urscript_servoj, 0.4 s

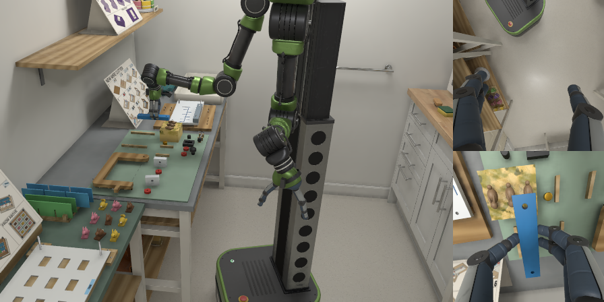R joints 16 12 89 -38 -99 -95, 504 -405 137, 1 4 -100, 30 95 4, 24, tips 0 -21 144, 12 20 146, -12 21 146. L joints 65 -18 125 -38 -98 -113, 137 487 168, 0 -6 -100, -78 62 -4, 126, tips 0 75 145, 12 -74 147, -12 -74 147. Torso joints 816. Base. Camera 546 1557 949, -18 -87 -46, -98 18 3
servoj([0.2759, 0.2069, 1.5456, -0.6682, -1.7283, -1.6629]) # right
rq_move(206) # right
set_thumb([0.000, -0.021, 0.144]) # right
set_index([0.012, 0.020, 0.146]) # right
set_middle([-0.012, 0.021, 0.146]) # right
servoj([1.1306, -0.3080, 2.1772, -0.6578, -1.7028, -1.9659]) # left
rq_move(0) # left
set_thumb([0.000, 0.075, 0.145]) # left
set_index([0.012, -0.074, 0.147]) # left
set_middle([-0.012, -0.074, 0.147]) # left
set_torso([0.816])
set_base([0.000, 0.000, 0.0000])

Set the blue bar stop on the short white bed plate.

servoj([0.5276, 0.1679, 1.6194, -0.6386, -1.5968, -1.8890]) # right
rq_move(236) # right
set_thumb([0.000, -0.003, 0.138]) # right
set_index([0.012, 0.005, 0.140]) # right
set_middle([-0.012, 0.004, 0.140]) # right
set_base([0.000, 0.000, 0.0001])
